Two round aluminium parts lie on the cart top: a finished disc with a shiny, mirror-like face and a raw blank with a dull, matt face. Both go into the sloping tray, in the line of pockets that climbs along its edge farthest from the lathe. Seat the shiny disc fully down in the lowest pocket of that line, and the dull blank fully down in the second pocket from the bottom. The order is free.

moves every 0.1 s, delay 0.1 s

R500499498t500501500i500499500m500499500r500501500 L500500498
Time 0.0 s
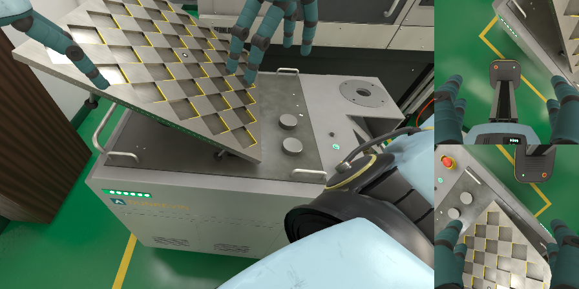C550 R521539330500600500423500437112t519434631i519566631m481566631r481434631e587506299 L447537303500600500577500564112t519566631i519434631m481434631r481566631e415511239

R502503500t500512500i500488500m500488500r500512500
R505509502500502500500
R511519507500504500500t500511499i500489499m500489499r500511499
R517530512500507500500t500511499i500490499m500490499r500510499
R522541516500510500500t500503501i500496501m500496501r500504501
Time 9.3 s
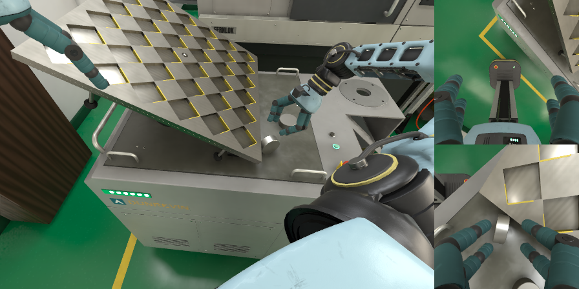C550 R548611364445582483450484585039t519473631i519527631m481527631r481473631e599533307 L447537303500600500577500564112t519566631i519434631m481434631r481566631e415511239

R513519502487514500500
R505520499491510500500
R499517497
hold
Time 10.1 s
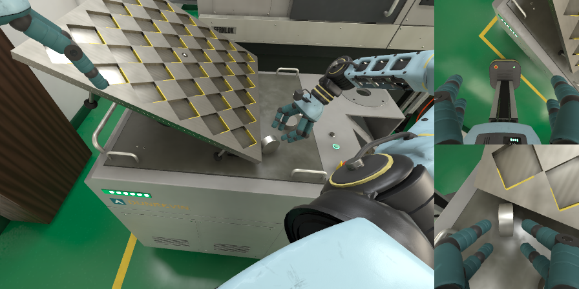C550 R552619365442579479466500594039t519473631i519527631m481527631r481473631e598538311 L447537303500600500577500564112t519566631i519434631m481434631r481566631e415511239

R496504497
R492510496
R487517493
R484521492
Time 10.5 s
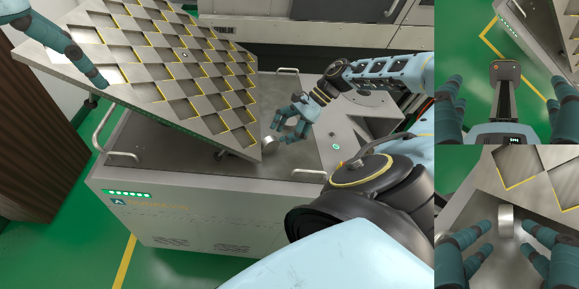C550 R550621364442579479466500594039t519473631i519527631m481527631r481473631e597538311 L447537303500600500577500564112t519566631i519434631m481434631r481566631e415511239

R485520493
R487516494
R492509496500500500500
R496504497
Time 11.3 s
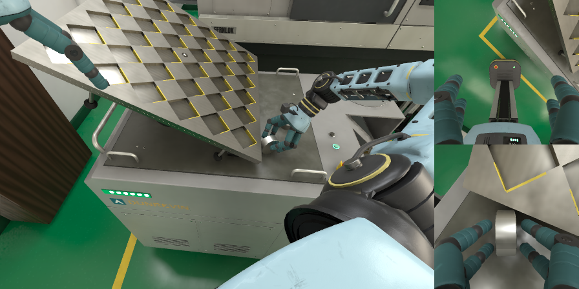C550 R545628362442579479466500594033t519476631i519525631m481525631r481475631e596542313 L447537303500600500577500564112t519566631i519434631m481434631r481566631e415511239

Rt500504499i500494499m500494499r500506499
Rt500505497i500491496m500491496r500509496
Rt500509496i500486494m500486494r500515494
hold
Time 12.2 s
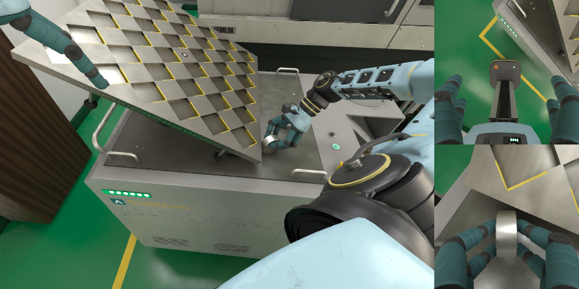C550 R546628362443579479465500594019t519482630i519517630m481518630r481482631e597541313 L447537303500600500577501564112t519566631i519434631m481434631r481566631e415511238

R517491498509483492500e502495496
R515493498510482490500e502496496
R513494498511481490500
R512496498511481490500
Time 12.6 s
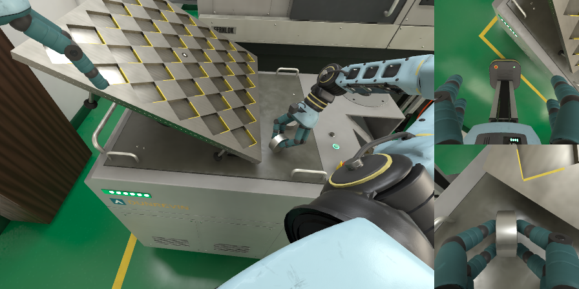C550 R552626362453586478449495586019t519482630i519517630m481518630r481482631e597539311 L447537303500600500577501564112t519566631i519434631m481434631r481566631e415511238

R511496498511481490500
R512497498510481490500
R511497498510481490500
R511497498510481490500
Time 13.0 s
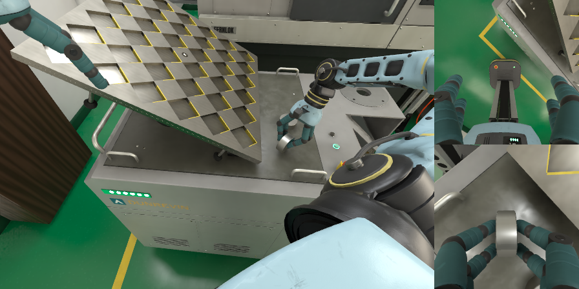C550 R556625362468593480431492572019t519482630i519517630m481518630r481482631e598536310 L447537303500600500577501564112t519566631i519434631m481434631r481566631e415511239

R512497498511480490500
R512497498511480490500
R513497497510481491500
R513497498510481491500
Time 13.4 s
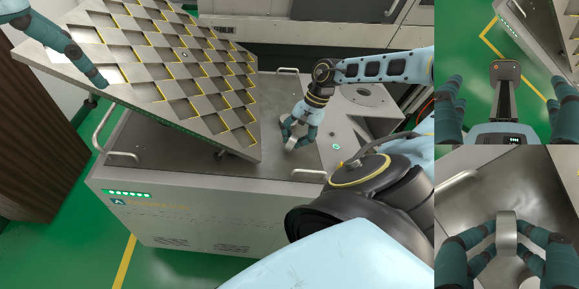C550 R561625362483598486416493554019t519482630i519517630m481518630r481482631e598533308 L447537303500600500577501564112t519566631i519434631m481434631r481566631e415511238

R515499497510481490500
R516501498510482490500
R515504497508486493500
R512506498505491496500
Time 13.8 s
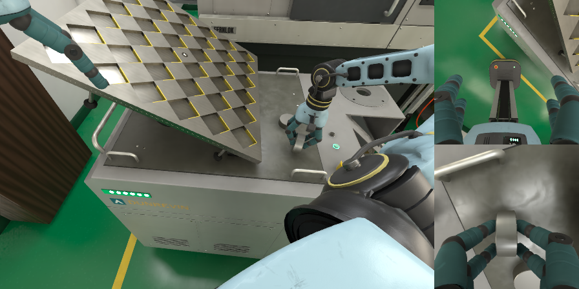C550 R566625362496600495406497535019t519482630i519517630m481518630r481482631e598528306 L447537303500600500577501564112t519566631i519434631m481434631r481566631e415511239

R508505498
R504503498501498499500
hold
R500499498
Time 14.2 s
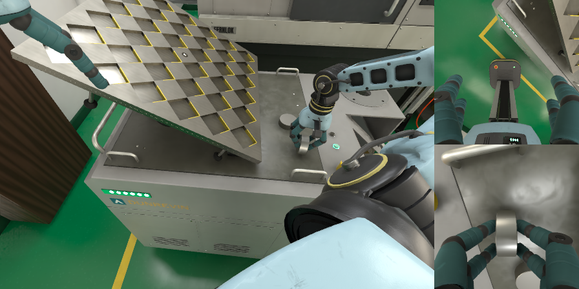C550 R569627362499600500404499527019t519482630i519517630m481518630r481482631e597527305 L447537303500600500577501564112t519566631i519434631m481434631r481566631e415511239

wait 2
R500500499t500504499i500493498m500493498r500507498
Rt500499500i500499500m500499500r500499500
Rt500498500i500502500m500502500r500498500
Rt500496500i500504500m500504500r500496500
R499499498t500490500i500511500m500511500r500489500
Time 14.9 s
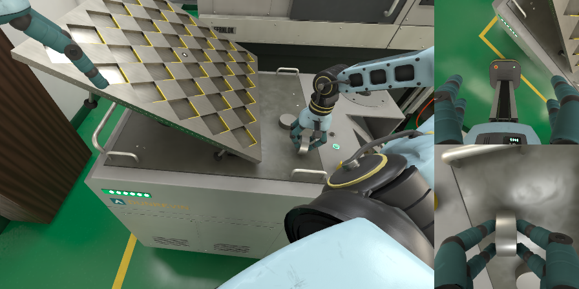C550 R569627362500600500404500527022t519480631i519519631m481519631r481480631e597528306 L447537303500600500577500564112t519566631i519434631m481434631r481566631e415511239

R499498498t500478500i500523500m500523500r500477500
R498497499t500478500i500523500m500523500r500477500
R497496499t500485500i500517500
R496495499
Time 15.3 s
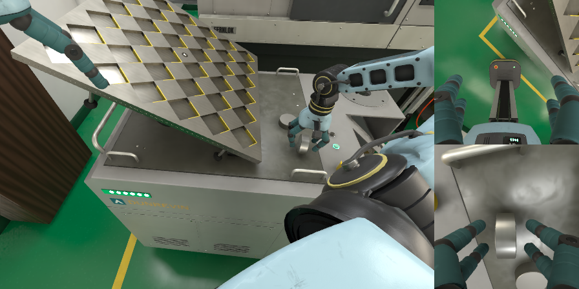C550 R569627362500600500404500527060t519461631i519537631m481537631r481462631e597527306 L447537303500600500577501564112t519566631i519434631m481434631r481566631e415511239

R495495499
R494495499t500499500m500502500
R494495499
R493496500
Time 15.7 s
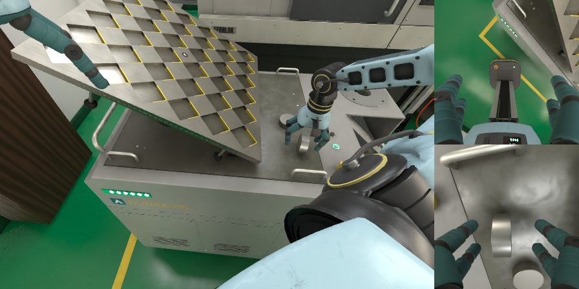C550 R568626362500600500404500527074t519455631i519545631m481545631r481455631e597527306 L447537303500600500577500564112t519566631i519434631m481434631r481566631e415511239

R493497500
R492498501
R491499501
R489499501
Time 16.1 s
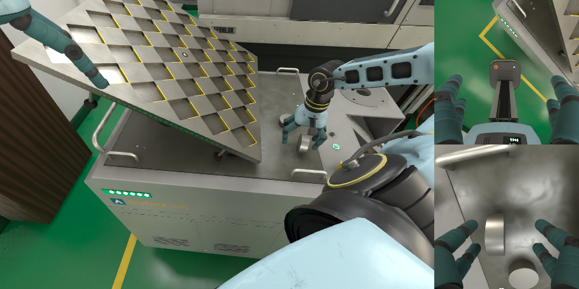C550 R565625362500600500404500527074t519455631i519545631m481545631r481455631e597528306 L447537303500600500577500564112t519566631i519434631m481434631r481566631e415511239

R488499502
R488499502
R489499502
R489499502
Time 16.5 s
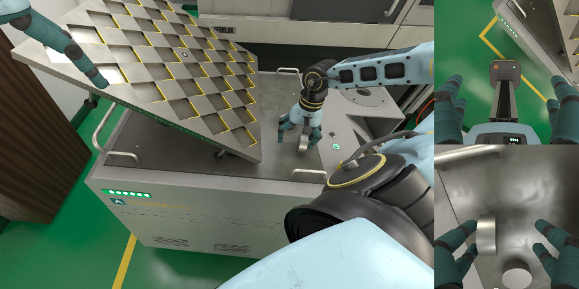C550 R562625363500600499404500527075t519454631i519545631m481545631r481454631e597529308 L447537303500600500577501564112t519566631i519434631m481434631r481566631e415511239

R489499502
R490499501
R491499501
hold
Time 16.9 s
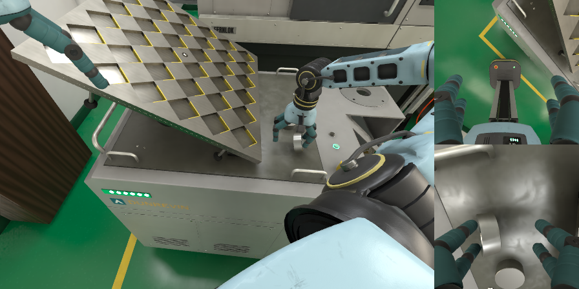C550 R558625364500600500404500527074t519454631i519545631m481545631r481454631e596531310 L447537303500600500577500564112t519566631i519434631m481434631r481566631e415511239

hold
hold
hold
hold
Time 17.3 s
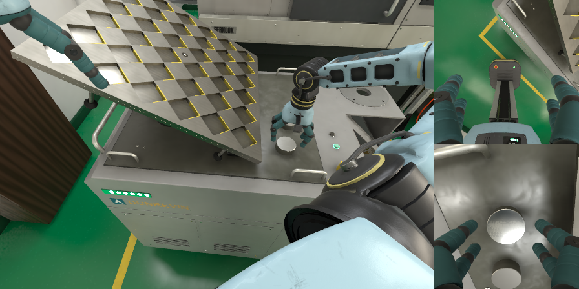C550 R557625365500600500404500527074t519454631i519545631m481545631r481454631e596532310 L447537303500600500577500564112t519566631i519434631m481434631r481566631e415511239

R500504498t500501500i500499500m500498500r500501500
R500509498t500505500i500493500m500493500r500507500
R501515498t500503500i500498500m500497500r500503500
R501519498t500505500i500493500m500493500r500507500
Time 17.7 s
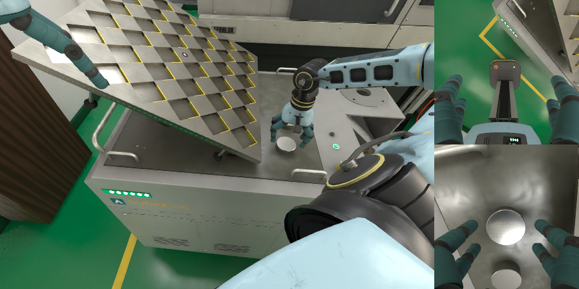C550 R557626365500600500404500527072t519456631i519544631m481544631r481456631e596533311 L447537303500600500577500564112t519566631i519434631m481434631r481566631e415511239

R501518498t500500501i500501500m500501500r500499500
R500514498t500499500r500499500
R500508498
hold
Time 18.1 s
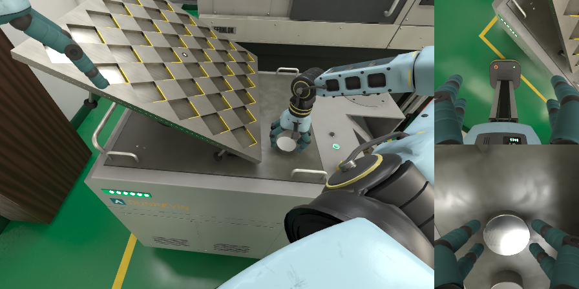C550 R557632364500600499404500527067t519458631i519541631m481541631r481459631e596535312 L447537303500600500577500564112t519566631i519434631m481434631r481566631e415511239

hold
Rt500506500i500494500m500494500r500506500
Rt500502500i500498500m500498500r500502500
Rt500505500i500492500m500492500r500508500
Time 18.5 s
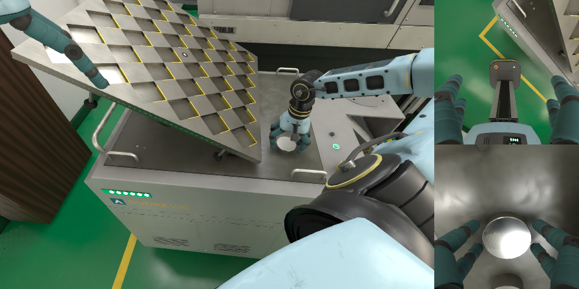C550 R557633364500600500404500527067t519459631i519541631m481541631r481459631e596536313 L447537303500600500577500564112t519566631i519434631m481434631r481566631e415511239

Rt500505500i500495500m500495500r500505500
Rt500505500i500495500m500495500r500505500
Rt500505500i500495500m500495500r500505500
Rt500505500i500499500m500495500r500505500
